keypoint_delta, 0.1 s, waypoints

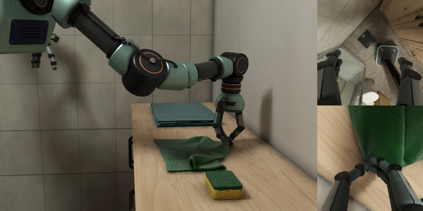R 216 319 1138, -4 100 2, -88 -4 48, 0, tips 0 -10 145, 12 5 147, -12 5 147. L -507 132 1659, 0 100 0, 76 0 -65, 126, tips 0 75 145, 12 -74 147, -12 -74 147. Camera 348, 0 19 98, 100 0 0

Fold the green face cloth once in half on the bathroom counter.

R494478502504501499497500504t500529483i500477487m500477486 L499500500500499499500500499
